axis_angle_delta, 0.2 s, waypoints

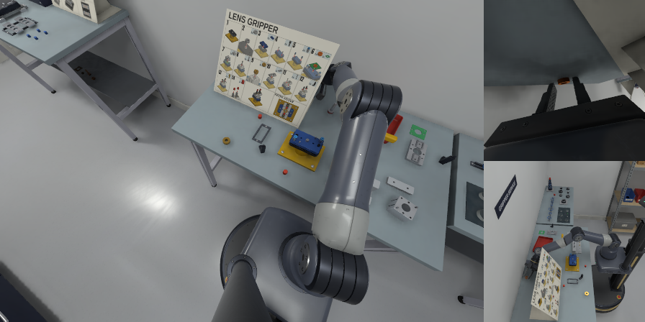R 772 312 17, 40 69 -60, -86 50 0, 35. Base. Head 30 64. Camera -5 185 611, 38 22 -90, 50 -87 0

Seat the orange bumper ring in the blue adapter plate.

position: 0.0 -0.1 0.0; rotation: 0.28 0.83 0.48 0.6; gripper: 2.8
base: 0.0 -0.1 0.0
head: -0.1 -0.1
